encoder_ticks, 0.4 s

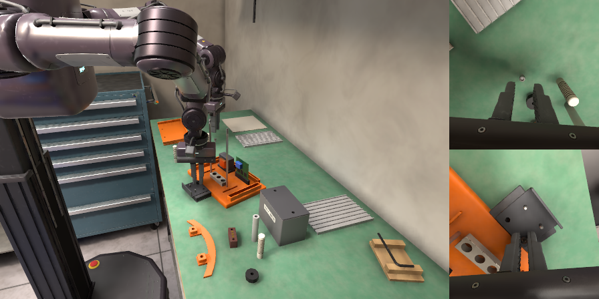R joints 93 22 -120 103 -62 -3 88, 411 -76 854, -1 0 -100, -99 15 1, 9. L joints 99 41 -123 90 -63 7 -71, 511 245 886, 0 0 -100, -50 -87 0, 24. Torso joints 772. Base. Camera 373 -787 1329, 15 87 -46, 99 -17 0
3105,2296,685,3217,1348,2010,3050,9,3172,2509,649,3071,1332,2124,1241,24,772,0,0,2048

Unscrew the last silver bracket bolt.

3180,2257,598,3240,1428,2051,2553,19,3194,2504,625,3079,1343,2137,1252,24,768,0,0,2048
